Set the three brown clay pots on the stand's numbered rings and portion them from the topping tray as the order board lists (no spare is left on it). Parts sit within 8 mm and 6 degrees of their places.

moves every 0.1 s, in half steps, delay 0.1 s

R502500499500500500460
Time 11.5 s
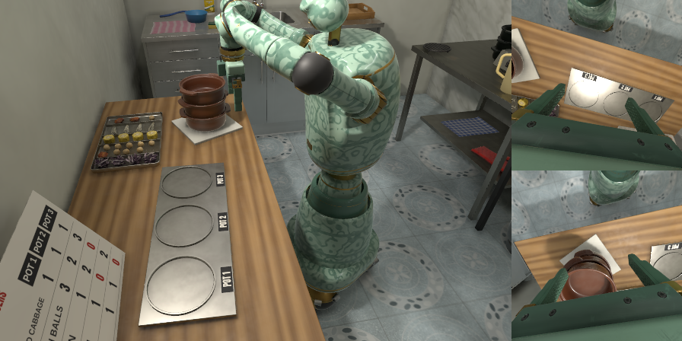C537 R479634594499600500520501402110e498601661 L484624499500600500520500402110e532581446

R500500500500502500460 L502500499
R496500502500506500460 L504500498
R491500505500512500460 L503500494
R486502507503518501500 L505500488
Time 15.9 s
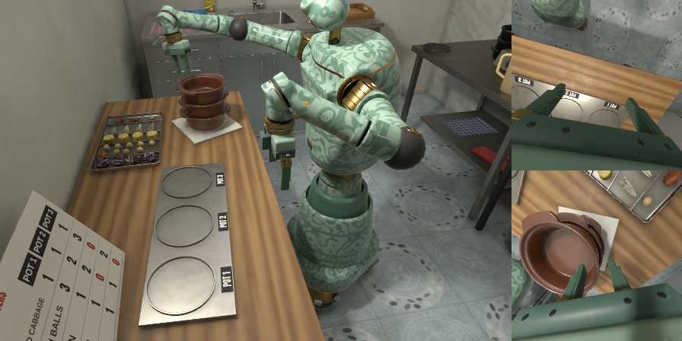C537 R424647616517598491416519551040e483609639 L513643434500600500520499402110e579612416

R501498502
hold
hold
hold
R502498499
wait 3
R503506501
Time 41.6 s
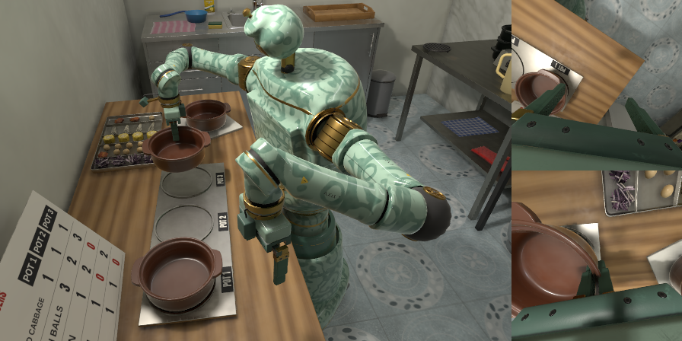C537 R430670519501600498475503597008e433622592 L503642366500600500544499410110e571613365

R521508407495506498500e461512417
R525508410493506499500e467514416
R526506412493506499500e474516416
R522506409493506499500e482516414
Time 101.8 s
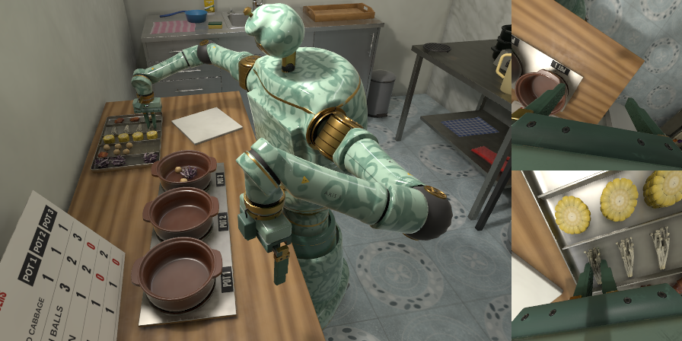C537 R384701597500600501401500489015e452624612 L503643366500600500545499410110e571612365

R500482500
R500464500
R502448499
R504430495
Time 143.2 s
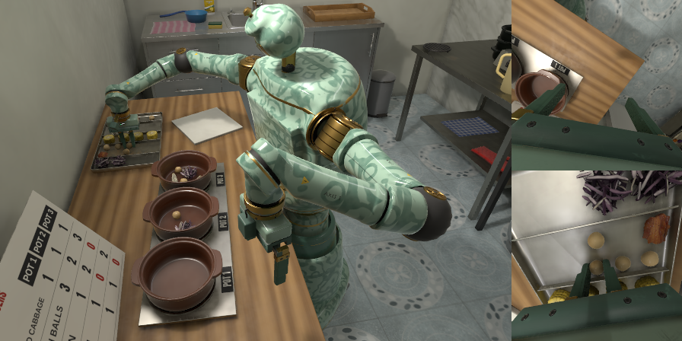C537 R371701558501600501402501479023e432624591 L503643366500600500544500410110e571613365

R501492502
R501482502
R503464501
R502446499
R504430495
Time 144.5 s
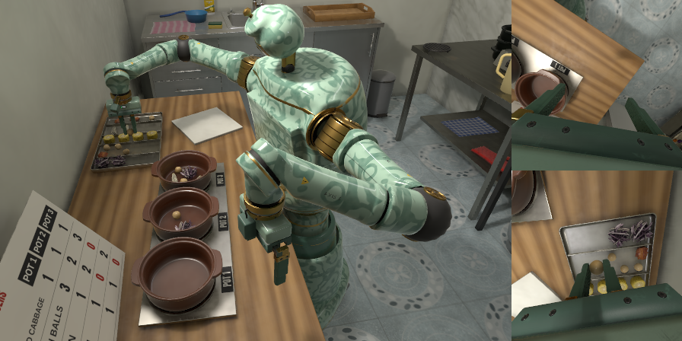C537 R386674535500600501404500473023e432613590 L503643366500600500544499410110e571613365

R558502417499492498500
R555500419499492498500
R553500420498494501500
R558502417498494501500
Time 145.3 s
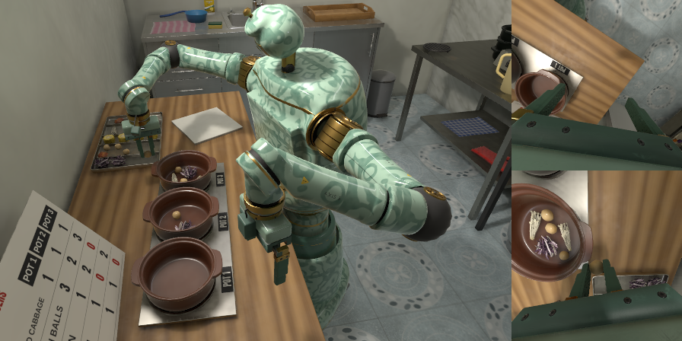C537 R411674499500600502407501463023e422612567 L503643366500600500544499410110e571613365

R554498417497492499500
R555500419499492498500
R556500421500494500500
R557498420498494501500
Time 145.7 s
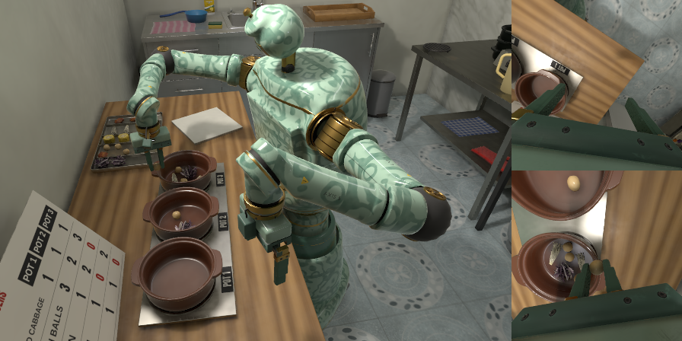C537 R422674480500600502409501458023e420612549 L503643366500600500544499410110e571613365

R557498420497492499500
R557500423499492498500
R557502423500492500500
R554508422498494501500
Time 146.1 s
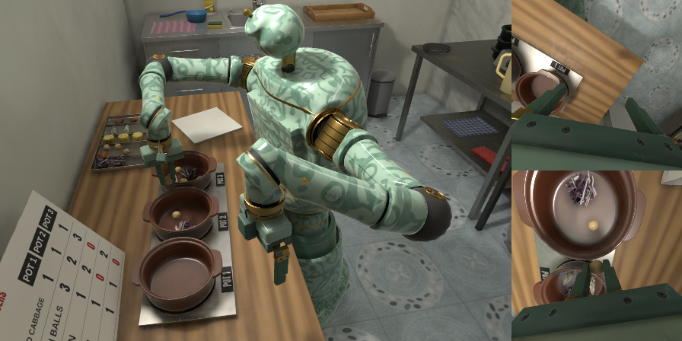C537 R435674462501600502412501453023e422613530 L503643366500600500544499410110e571613365

R549520426498494501500
R537542446
R522562468497498499500
R508562485497498499500
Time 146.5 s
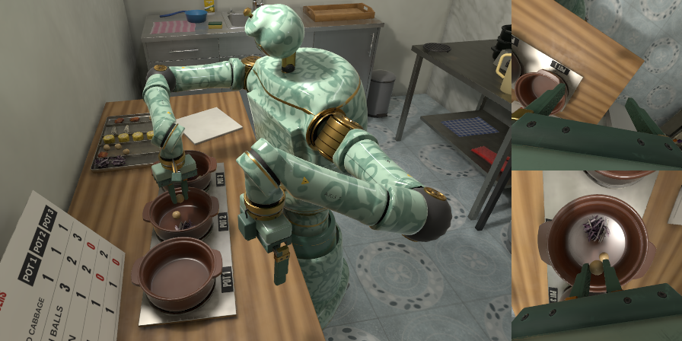C537 R445681448500600502414501450023e426619516 L503643366500600500544499410110e571613365

R500554496
R498542501
R498530501
R498520501
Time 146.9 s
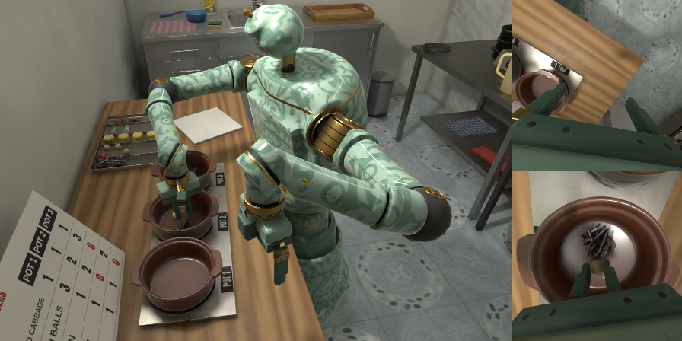C537 R445692447500600501414501449023e427624515 L503643366500600500544499410110e571613365

R501516502
R501508502
hold
hold
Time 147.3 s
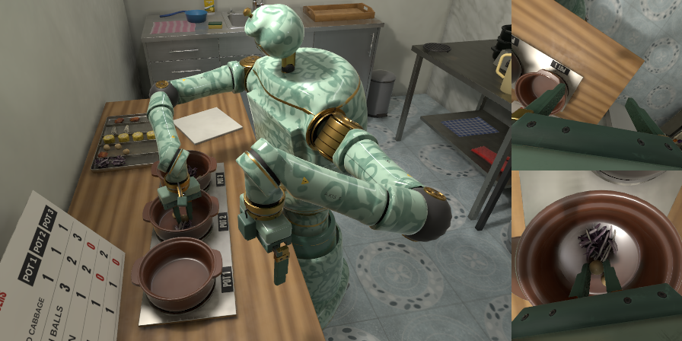C537 R445695447500600501414501449023e427626515 L503643366500600500545500410110e571613365

R500500500500500500510
hold
hold
R501498502
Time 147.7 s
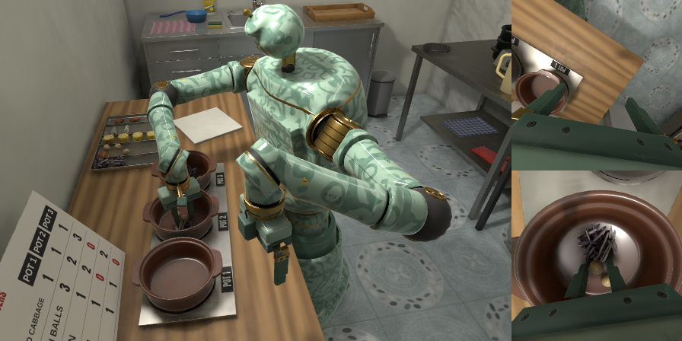C537 R445695447500600501414501449033e427626515 L503643366500600500544500410110e571613365

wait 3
R500492500
R501482502
R501464502
R499448503
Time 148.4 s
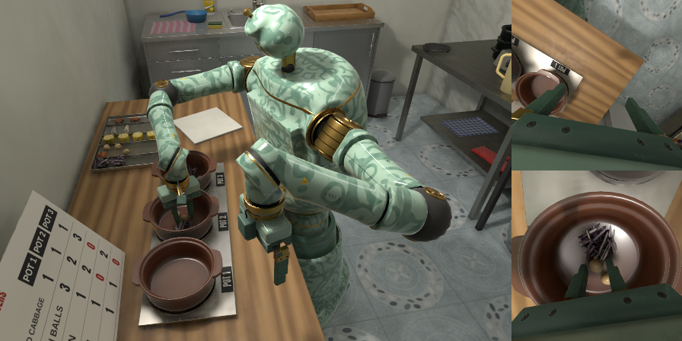C537 R445694447500600501414501449033e427625516 L503643366500600500544500410110e571613365

R497430506
R494422514500504500519
R481436542500510500500
R467458570500516500500
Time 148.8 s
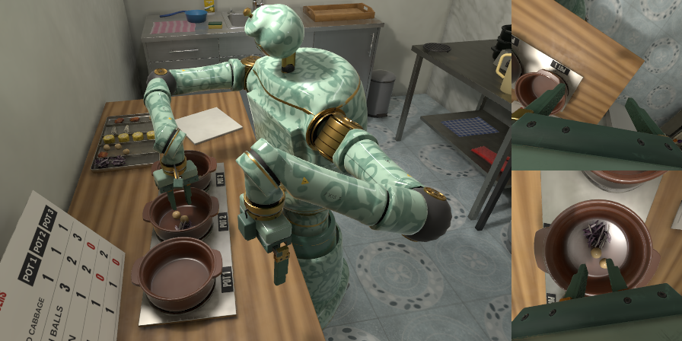C537 R443677450500600501413500451052e425614521 L503643366500600500544500410110e571613365

R455482582502520499500
R453496586502520499500
R452500589502520499500
R450500590503522501500
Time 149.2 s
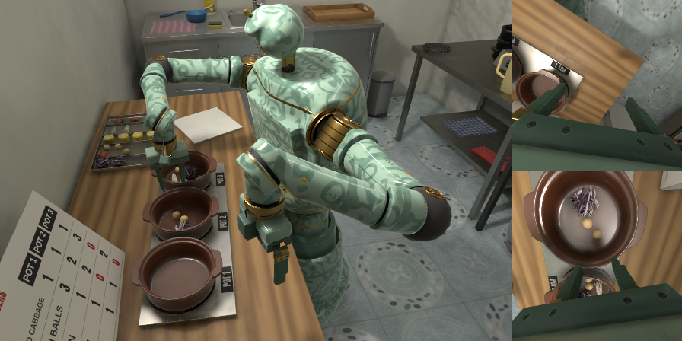C537 R434674468500600500407501464052e420612541 L503643366500600500544500410110e571613365

R450502590503522501500
R450502590502520499500
R450502590500520500500
R454502588500520500500
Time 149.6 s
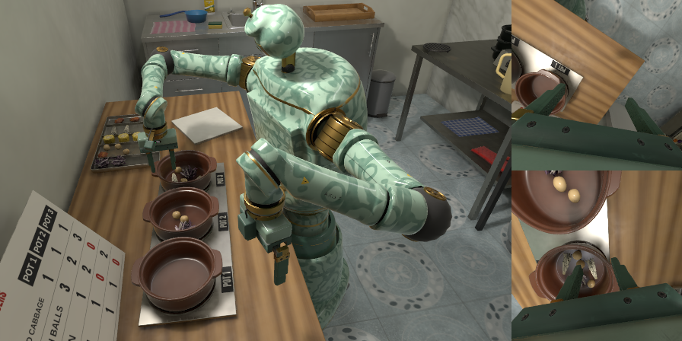C537 R423674487501600501402501480052e421612562 L503643366500600500544500410110e571613365

R455500587502520499500
R456498589503522501500
R455500587503522501500
R453500586500520500500
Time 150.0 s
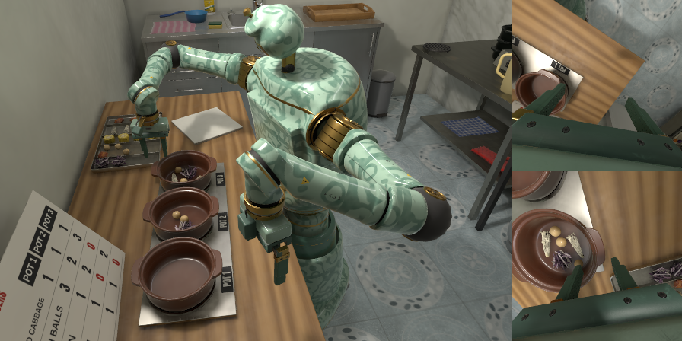C537 R414674505501600501400501494052e425613576 L503643366500600500544500410110e571613365

R451500587500520500500
R454502588503520501500
R454500588503520501500
R449496588500520500500
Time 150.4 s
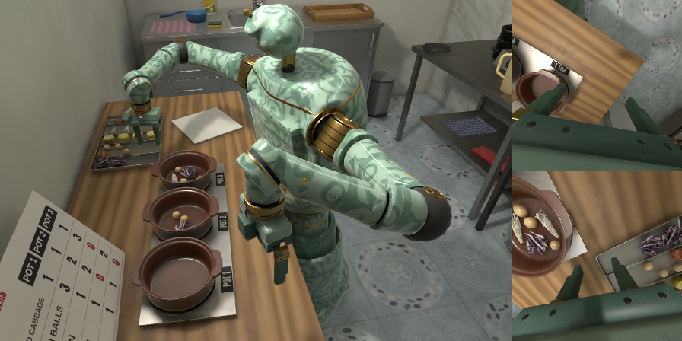C537 R402674526501600501401501511052e433615593 L503643366500600500544500410110e571613365

R451498587500520500500
R454500588503522501500
R454500588503522501500
R452500589501520502500
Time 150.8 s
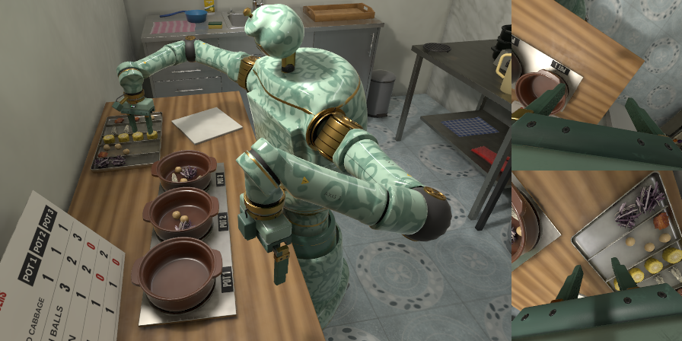C537 R392674546501600500404501527052e439617601 L503643366500600500544500410110e571613365

R454506588501520502500
R454512585500520500500
R456526580500518500500
R463540571503516501500
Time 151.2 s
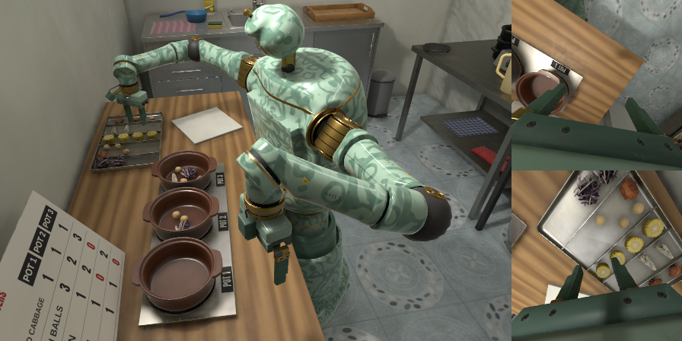C537 R383675563501600500408501540052e442618604 L503643366500600500544500410110e571613365

R474554550503512501500
R484562526501508502500
R493556508
R498542501
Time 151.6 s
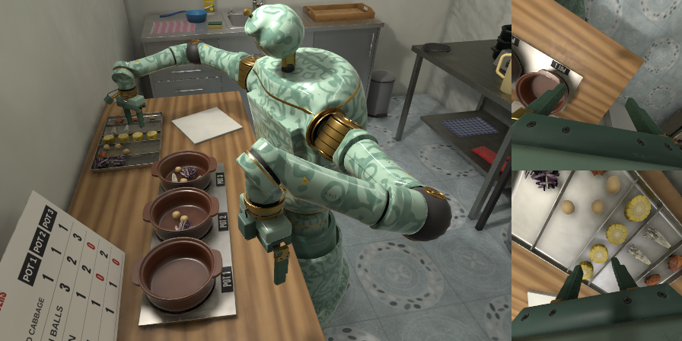C537 R377687574502600500413501549052e441621603 L503643366500600500544500410110e571613365

R499530498
R499520498
R500510500
hold
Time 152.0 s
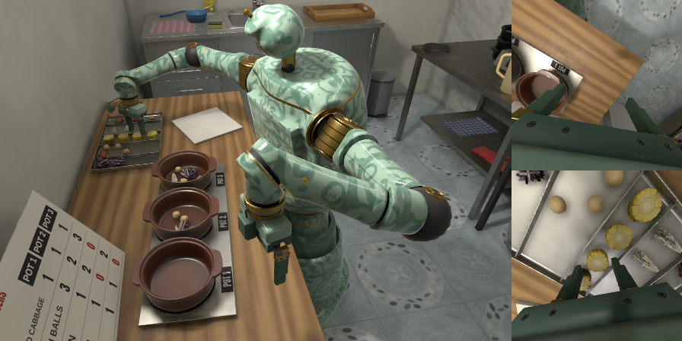C537 R376695574501600501413501549052e440623602 L503643366500600500544499410110e571613365

hold
hold
hold
R500504500
R500506500
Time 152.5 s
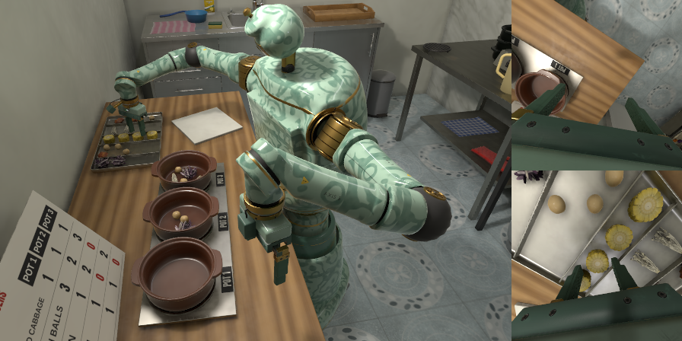C537 R376695575501600501413501549052e440623602 L503643366500600500544499410110e571613365

R502508499
R502508499
R500508500
R500508500
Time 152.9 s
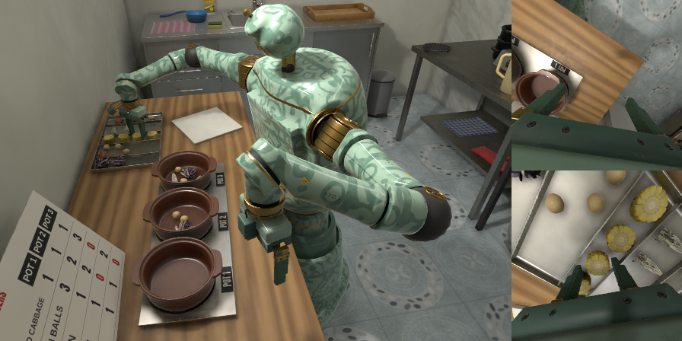C537 R376697574501600501413501549052e440624602 L503643366500600500544499410110e571613365

R500508500
R500508500
R500508500
R500506500
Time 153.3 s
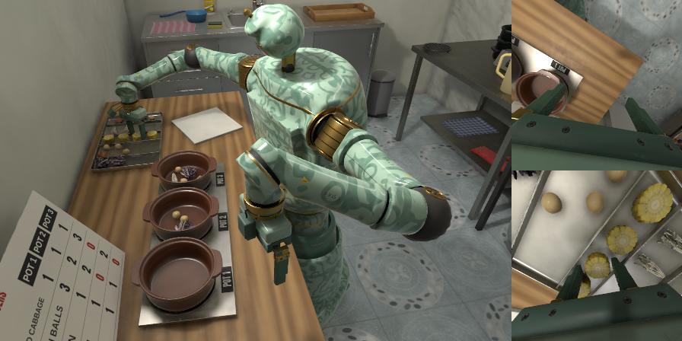C537 R376699574501600501413501549052e440625601 L503643366500600500544499410110e571613365

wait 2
R501498502
hold
R500498500500500500497
R500500500500500500508
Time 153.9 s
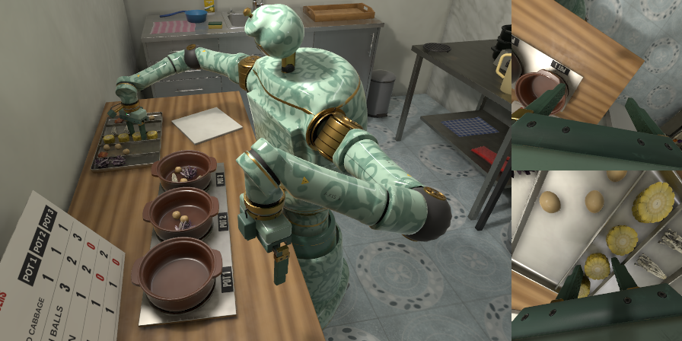C537 R376700574501600501413501549051e440625601 L503643366500600500544499410110e571613365

R500500500500500500497
hold
R501498502500500500497
hold
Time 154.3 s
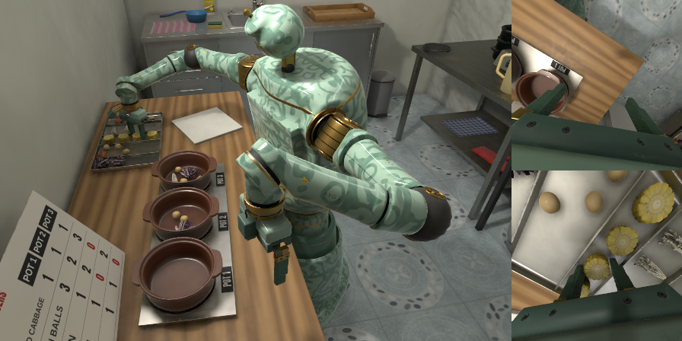C537 R376700574501600501413501549044e440625601 L503643366500600500544499410110e571613365

R502500499500500500497
R502500499
R500500500500500500497
Re499492498
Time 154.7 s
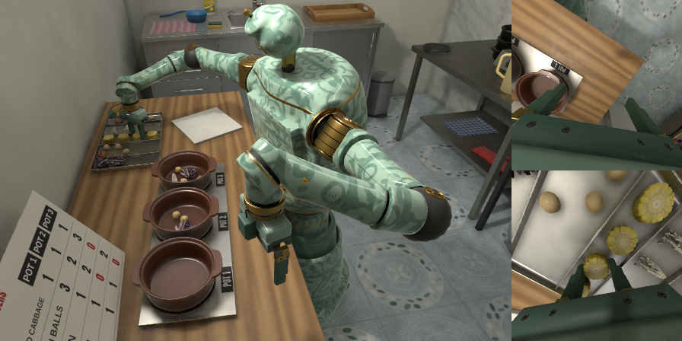C537 R376700574501600501413501549042e440625601 L503643366500600500544499410110e571613365

hold
hold
hold
R503490501
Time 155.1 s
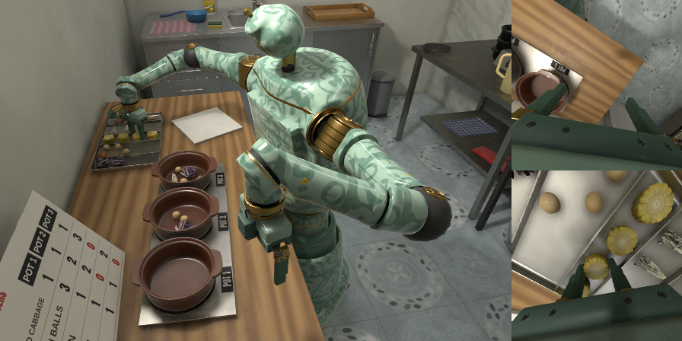C537 R376700574501600501413501549041e439624601 L503643366500600500545500410110e571613365

R503480501
R502462499
R504444498
R507426492
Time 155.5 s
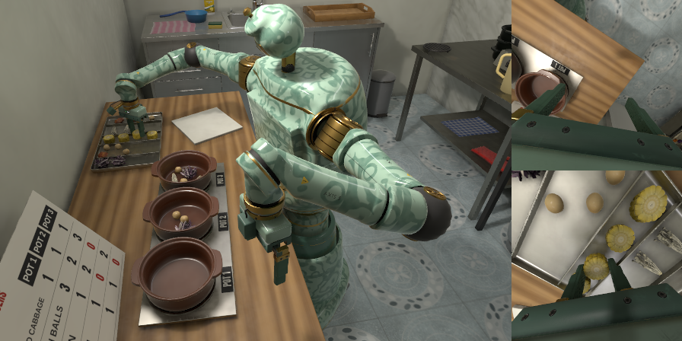C537 R376695574501600501413501549041e440622602 L503643366500600500544499410110e571613365

R513418477500504500500
R521426450500508500500
R532444427500510500500
R538466414501512497500
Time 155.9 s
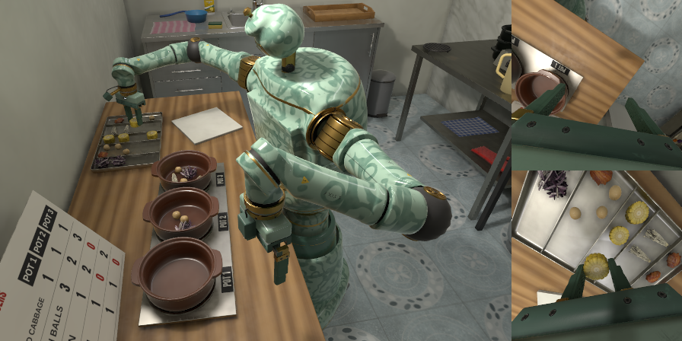C537 R379679569500600500414500551041e442619604 L503642366500600500545499410110e571613365

R541484411501514497500
R540494409500514500500
R539498407498514501500
R541498406499514498500e471490463
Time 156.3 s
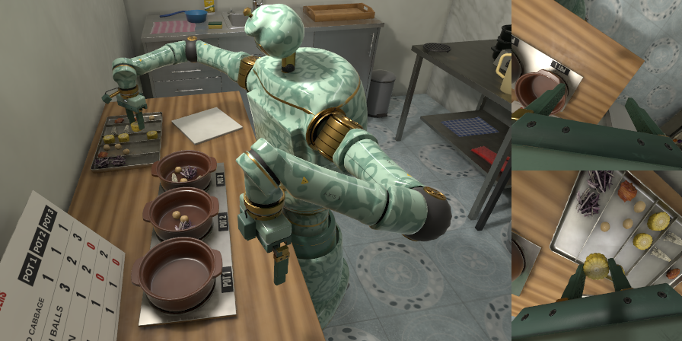C537 R387674549501600501420500560041e438617600 L503643366500600500544499410110e571613365

R542496403499514498500e468488456
R545498404499514498500
R544502407498514501500
R545500409498512501500
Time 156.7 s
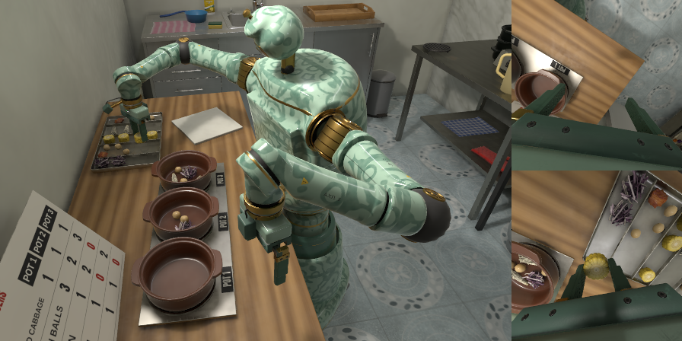C537 R396674528501600501427500568041e432616590 L503643366500600500545499410110e571613365

R544498411499512498500
R543500410499514498500
R544502407498514501500
R545502404498514501500
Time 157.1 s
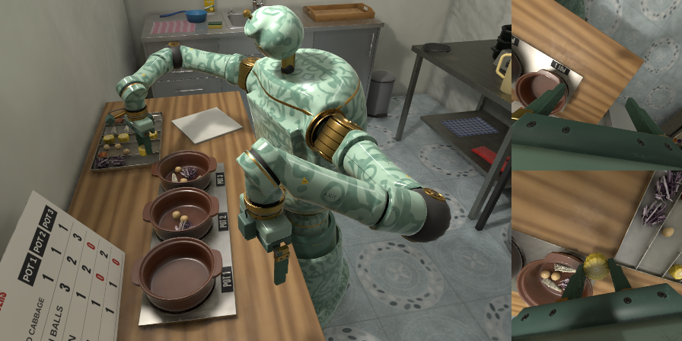C537 R407674505501600501436500577041e423616572 L503643366500600500545499410110e571613365

R544500402499514498500
R542496403500514500500
R542496403498514501500
R540498404498512501500
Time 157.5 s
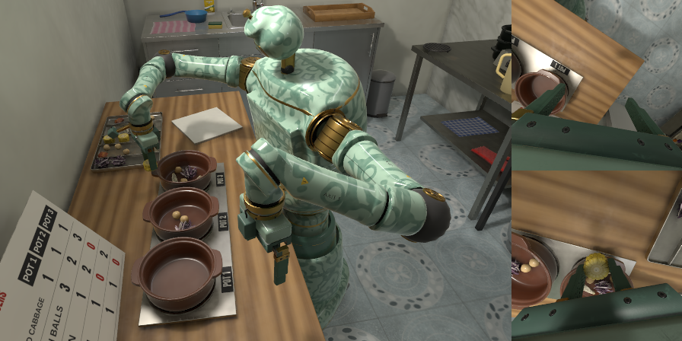C537 R415674486501600501443500582041e420616557 L503643366500600500545499410110e571613365

R539498407498512501500
R542498408498514501500
R543498405497514499500
R543504405499514498500
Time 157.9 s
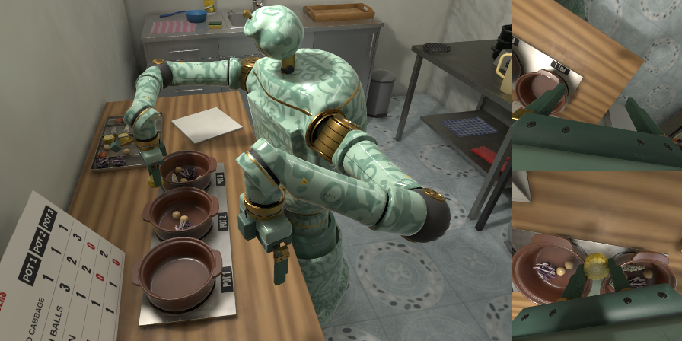C537 R425674462501600500453500588041e421618531 L503643366500600500545499410110e571613365

R542514408500514500500
R535538425498510501500
R525560448498506501500
R510564477498504501500
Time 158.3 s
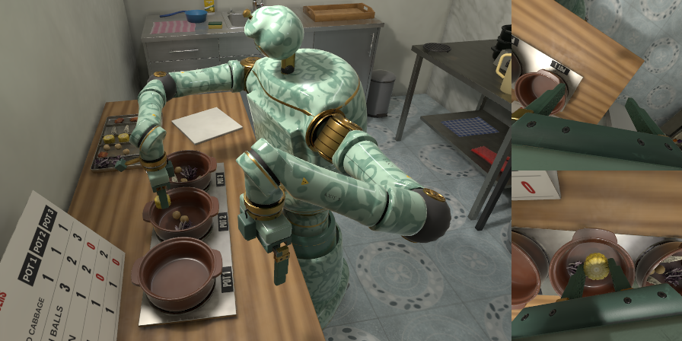C537 R434680443502600501462500592041e427623514 L503643366500600500545499410110e571613365

R503556496
R499544503
R499530503
R499522503
